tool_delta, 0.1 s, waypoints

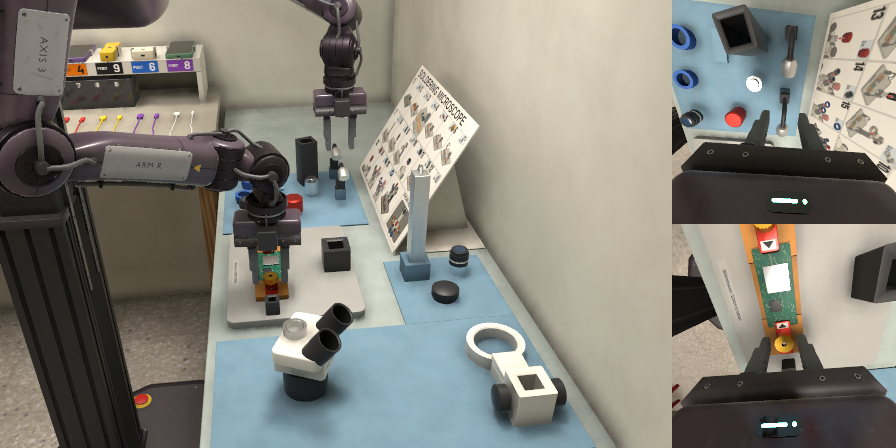R -120 608 897, -1 100 0, 100 1 8, 39. L 4 518 1285, 0 100 0, 99 0 14, 40. Base. Camera 655, 0 49 87, 100 1 0

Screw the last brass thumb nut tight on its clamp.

R500500499500500498500 L500500500500499501500 B501500500
